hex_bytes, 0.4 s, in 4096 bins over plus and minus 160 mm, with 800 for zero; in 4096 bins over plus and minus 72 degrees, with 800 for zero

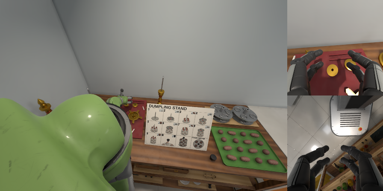R 238 850 -116, 0 100 0, -64 0 77, 29, tips 18 -23 147, 18 23 146, -18 23 146, -18 -23 147. L -149 684 720, 20 57 79, 97 -1 -24, 64, tips 19 40 146, 18 -40 146, -18 -40 147, -18 40 147. Base. Head 50 42. Camera 1593, 0 67 74, 100 0 0

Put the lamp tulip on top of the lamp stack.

800800800800800800C448008008008008008008008008008008008007CC7AF8268168067F27DD800800800800800800800800800800800800800800800800800
